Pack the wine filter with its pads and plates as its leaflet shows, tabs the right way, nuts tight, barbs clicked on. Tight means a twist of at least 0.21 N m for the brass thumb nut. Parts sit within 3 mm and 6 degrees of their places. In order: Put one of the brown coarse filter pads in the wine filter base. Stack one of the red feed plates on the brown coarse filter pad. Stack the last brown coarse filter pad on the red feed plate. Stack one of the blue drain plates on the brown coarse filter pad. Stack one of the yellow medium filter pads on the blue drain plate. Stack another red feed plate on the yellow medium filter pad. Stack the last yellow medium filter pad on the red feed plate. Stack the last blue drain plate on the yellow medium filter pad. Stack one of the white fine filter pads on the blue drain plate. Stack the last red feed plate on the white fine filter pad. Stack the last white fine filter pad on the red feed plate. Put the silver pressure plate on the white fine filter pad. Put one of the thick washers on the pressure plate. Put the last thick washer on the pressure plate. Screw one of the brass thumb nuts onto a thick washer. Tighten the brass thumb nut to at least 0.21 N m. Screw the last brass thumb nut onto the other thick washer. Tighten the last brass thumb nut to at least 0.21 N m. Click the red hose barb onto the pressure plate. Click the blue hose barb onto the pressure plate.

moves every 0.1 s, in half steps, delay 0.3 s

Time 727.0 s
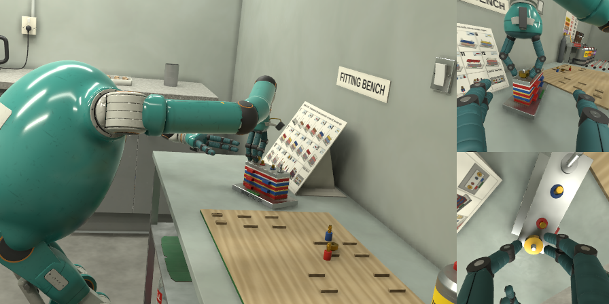C514 R538612712500600500453500412032t500475646i512524647m488524647e518569642 L510612722584509446446500416126t500575645i512426647m488426647e394594784

Rt500506498i500496499m500496498
R500500500500508500500t500505498i500498499
R500498500500544500500i500497499m500496499
R500498500500582500500e501498498
R501498498500600500500t500505498m500495499
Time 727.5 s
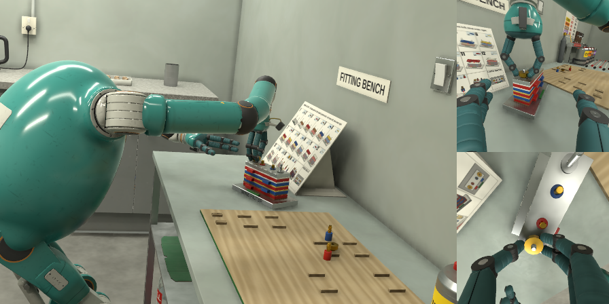C514 R538612712500600500453500412023t500479646i512520646m488520647e518569642 L510612722584509446446500416126t500575645i512426647m488426647e394594784

R501498498500604500500
R501498498500606500500
R501498498500606500500
R500498500500606500500
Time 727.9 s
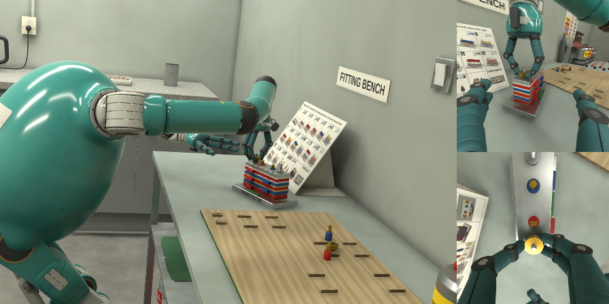C514 R538612712500600500416500445022t500480645i512519646m488519646e518569641 L510612722584509446446500416126t500575645i512426647m488426647e394594784

R500500500500600500500t500504499m500496499e500500500
R500500500500564500500t500501500i500499500m500499500
R500498500t500499500i500501500m500501500
Rt500498500i500502500m500502500
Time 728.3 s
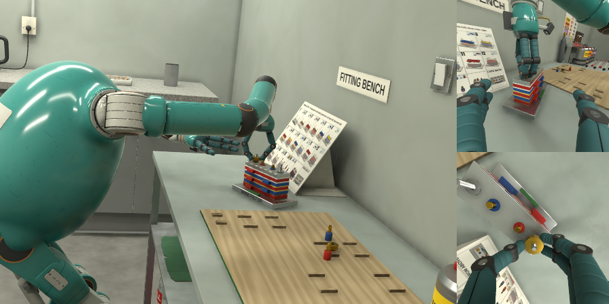C514 R538612712500600500402500521022t500480645i512519646m488520647e518571642 L510612722584509446446500416126t500575645i512426647m488426647e394594784

Rt500497500i500504500m500503500
Rt500496500i500504500m500505500
hold
Rt500497500i500502500
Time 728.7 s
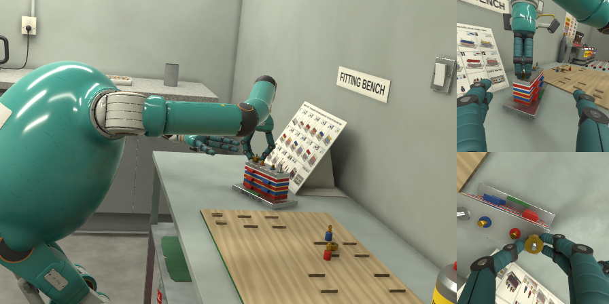C514 R538612712500600500412500547025t500479646i512520646m488521647e518570642 L510612722584509446446500416126t500575645i512426647m488426647e394594784

Ri500502500
hold
R500500500500494500500
R500500500500458500500
R502500501500418500500
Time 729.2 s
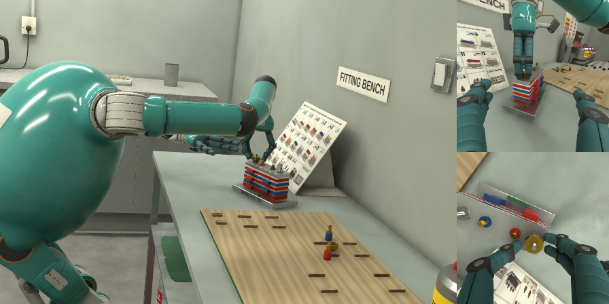C514 R538612712500600500412500547034t500474646i512525646m488526647e518570642 L510612722584509446446500416126t500575645i512426647m488426647e394594784

R501500503500398500500
R499500502500394500500
R499500502500394500500
R499500502500394500500
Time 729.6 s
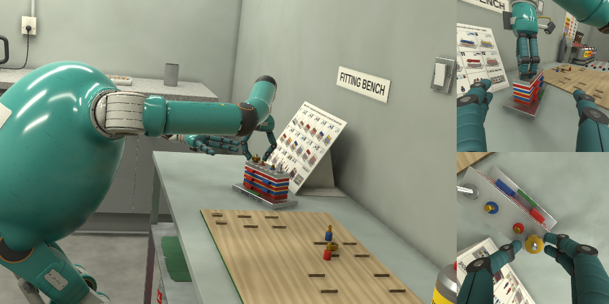C514 R538612712500600500400500508035t500473646i512526646m488526647e518570642 L510612722584509446446500416126t500575645i512426647m488426647e394594784

R497500501500394500500e501490496
R497500501501402498500
R500498500501438498500
R500500500500476500500
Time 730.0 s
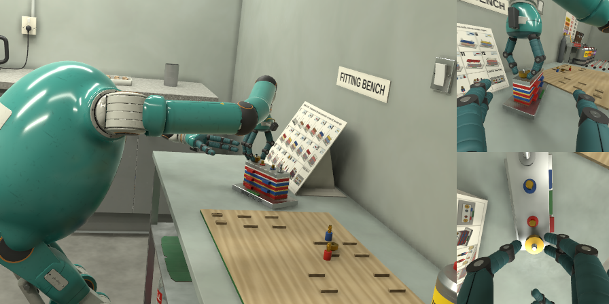C514 R538612712500600500424500435035t500473646i512526646m488526647e518569642 L510612722584509446446500416126t500575645i512426647m488426647e394594784

hold
Rt500504500i500496500m500495500
Rt500505500i500495500m500494500
Rt500505500m500494500
